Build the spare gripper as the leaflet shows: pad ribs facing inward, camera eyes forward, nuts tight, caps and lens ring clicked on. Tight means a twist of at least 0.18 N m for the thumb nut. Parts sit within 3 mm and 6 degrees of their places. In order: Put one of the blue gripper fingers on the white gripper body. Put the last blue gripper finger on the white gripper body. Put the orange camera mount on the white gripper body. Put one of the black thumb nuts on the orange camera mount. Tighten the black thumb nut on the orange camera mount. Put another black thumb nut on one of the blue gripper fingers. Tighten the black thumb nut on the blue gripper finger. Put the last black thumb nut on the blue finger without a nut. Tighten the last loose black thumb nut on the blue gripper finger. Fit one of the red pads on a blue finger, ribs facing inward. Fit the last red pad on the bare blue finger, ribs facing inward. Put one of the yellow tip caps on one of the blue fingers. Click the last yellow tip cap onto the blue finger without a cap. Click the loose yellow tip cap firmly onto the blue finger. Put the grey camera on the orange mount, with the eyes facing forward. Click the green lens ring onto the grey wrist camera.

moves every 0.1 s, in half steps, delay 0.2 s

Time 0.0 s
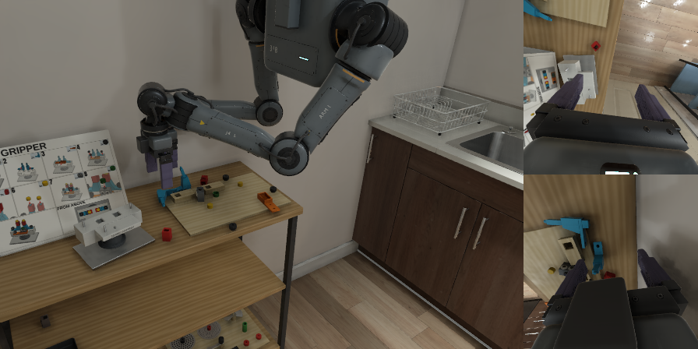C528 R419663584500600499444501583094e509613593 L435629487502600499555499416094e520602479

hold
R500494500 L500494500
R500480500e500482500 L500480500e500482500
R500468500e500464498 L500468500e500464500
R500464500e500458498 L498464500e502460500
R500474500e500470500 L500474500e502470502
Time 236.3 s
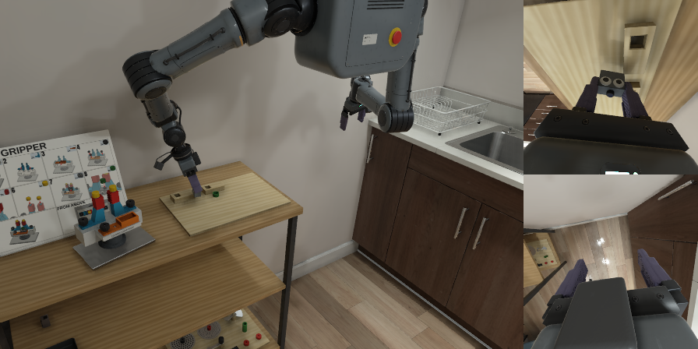C528 R606653670502595531582480554094e613606564 L447672551524596511453502588043e432559490

L449468414492426510500
L451468414494424510500
L453468414496424508500
L451468414500424508500
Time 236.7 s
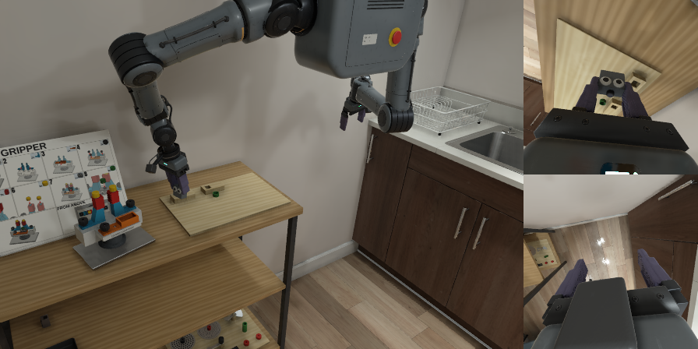C528 R606653670502595531582480554094e613606564 L437666534511598514416501554043e432545472

L451468416504424508500
L451466416506424506500
L447466416510424506500
L447468414512426506500
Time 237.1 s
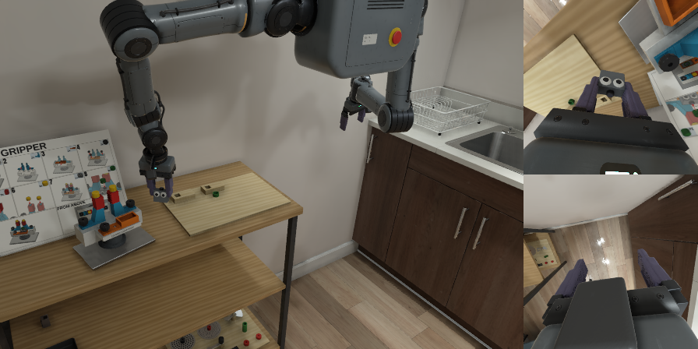C528 R606653670502595531582480554094e613606564 L426658516495598518400496498043e434527462

L449470416514428503500e519446475
L453476424514434503500e515460483
L462486441514446503500e510476490
L474498455510460502500e504492496
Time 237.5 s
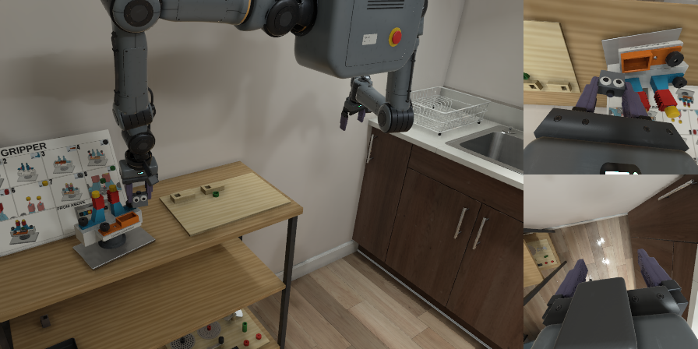C528 R606653670502595531582480554094e613606564 L414652498481596522417496445043e438514457

L483508475506478502500
L496518488502492500500
L498518496
L500512500
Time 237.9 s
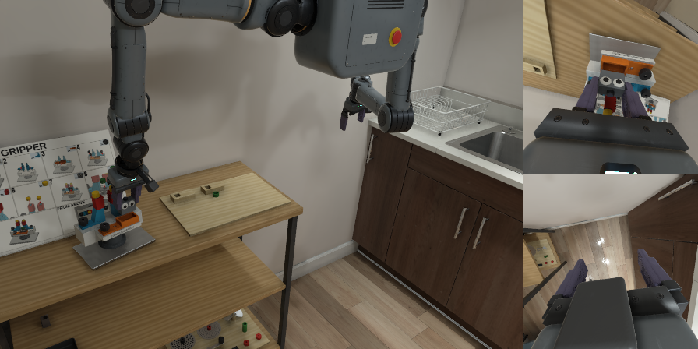C528 R606653670502595531582480554094e613606564 L410653492476594522429499430043e438515457

L498506500
L498504500
hold
hold
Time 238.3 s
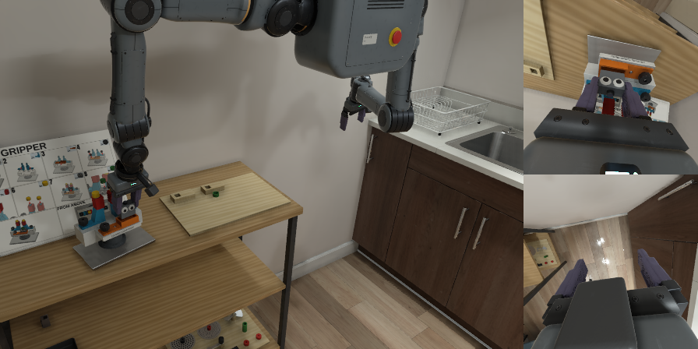C528 R606653670503595531582480554094e613606564 L410655492476594522429499430043e437516457

L502502500
L500504500500498502500
L500510498
L500514498
L500516500
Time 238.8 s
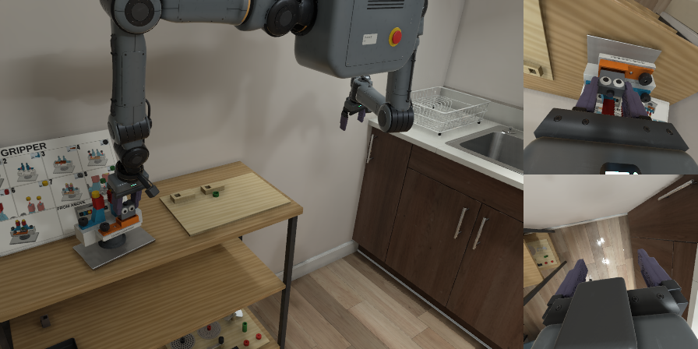C528 R606653670502595531582480554094e613606564 L410657492475594522430498429043e437518458

L500518500
L500514500
L500508498
hold
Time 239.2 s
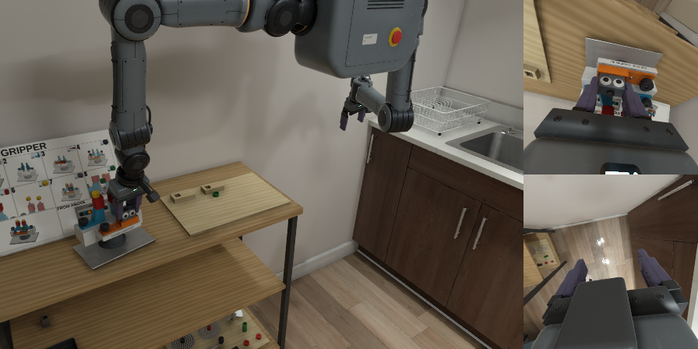C528 R606652670503595531582480554094e613606564 L410660492475594522430498429043e436521458

hold
hold
L500504500500500500515
hold
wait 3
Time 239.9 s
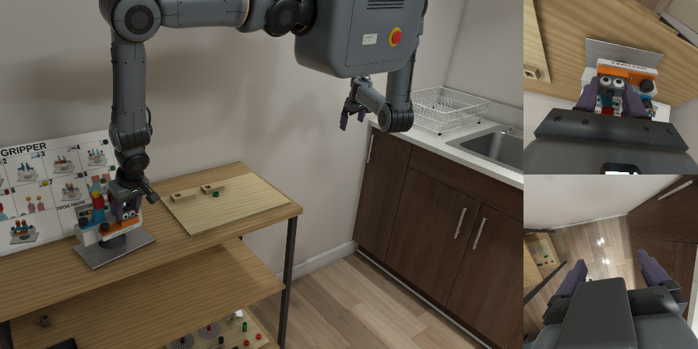C528 R606653670502595531582480554094e613606564 L410660492475594523430499429048e436521458

hold
L500496498
L502492498
L504482496
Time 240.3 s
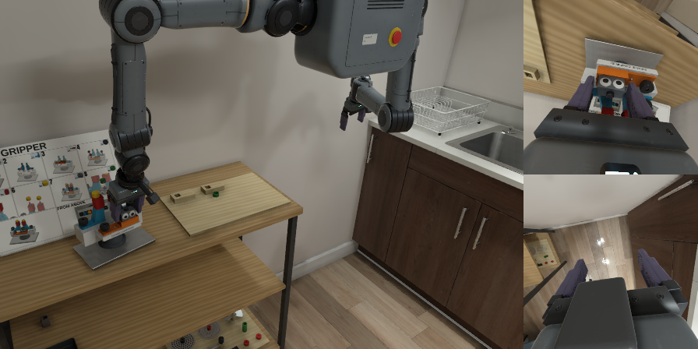C528 R606652670502595531582480554094e613606564 L410660491475594523430498429058e436521458

L506468494
L510458500498500500485
L516456511498502498500
L525468531498502496500
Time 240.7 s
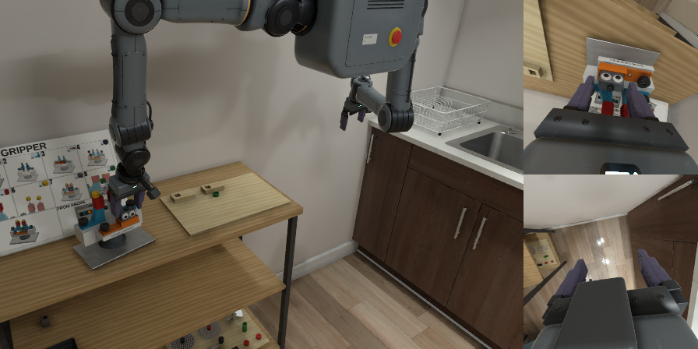C528 R606653670502595531582480554094e613606564 L411654491475594522430498429058e438515457

L534490551496502496500
L547512566494504494500
L555526578492504492500
L557534584492504494500
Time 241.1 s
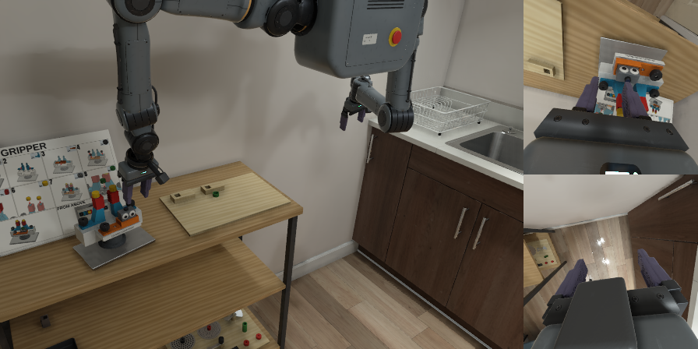C528 R606653670502595531582480554094e613606564 L419651501479596519428498431043e438514457

L559536586492504494500
L559536584492504492500
L557534582492504492500
L555534580492504492500
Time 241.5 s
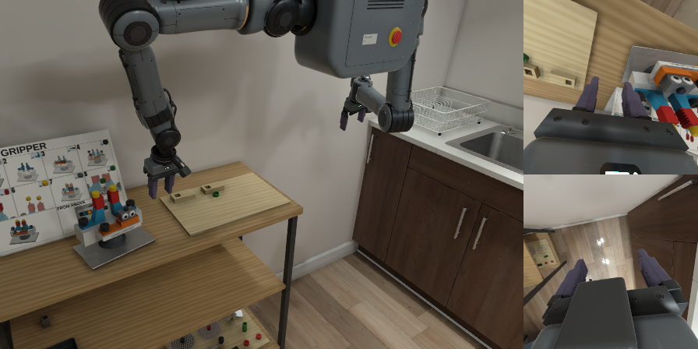C528 R606652670503595531582480554094e613606564 L432659520484598514426497433043e434529462

L555534580492504492500
L555536582492504494500
L557538582492506494500e497584574
L557538582492506492500
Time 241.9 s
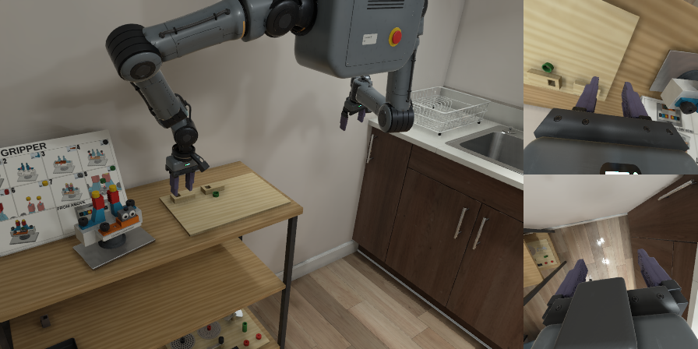C528 R606653670503595531582480554094e613606564 L446668540490599508423497436043e433549474

L551534584492504492500
L553532580492504492500
L553530576492504492500
L547526564494504494500
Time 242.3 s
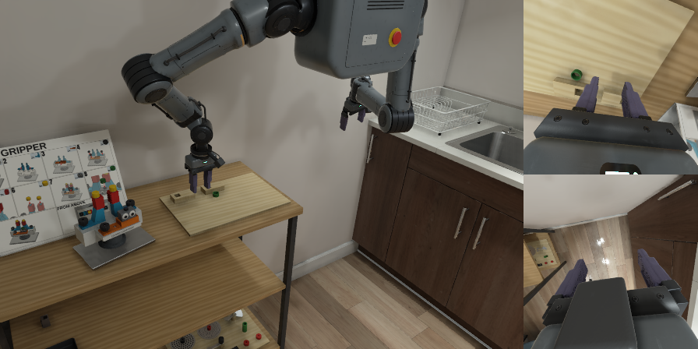C528 R606652670503595531582480554094e613606564 L457675556496600502421498439043e435566492

L534520551496502496500
L521514531
L511506518498500498500
L504502506
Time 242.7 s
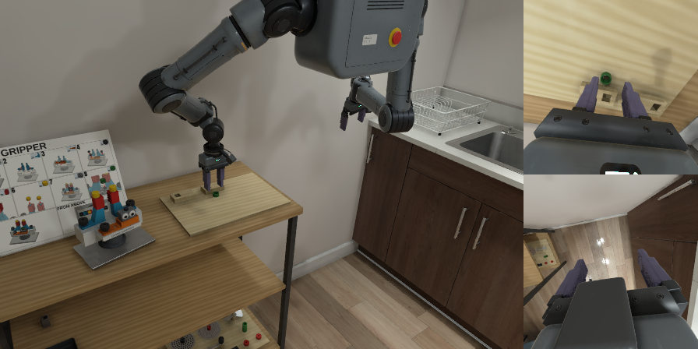C528 R606652670503595531582480554094e613606564 L465679567499600499420498440043e439574505

hold
hold
hold
hold
L500510498
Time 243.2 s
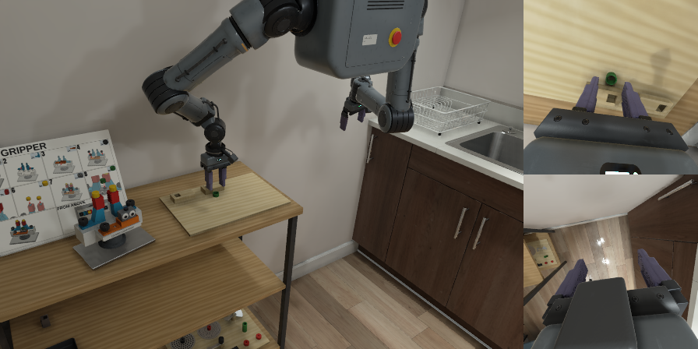C528 R606653670502595531582480554094e613606564 L466680568499600498420498440043e440575506

L500522498500498500500
L502532498
L502536500502496500500
L502528498
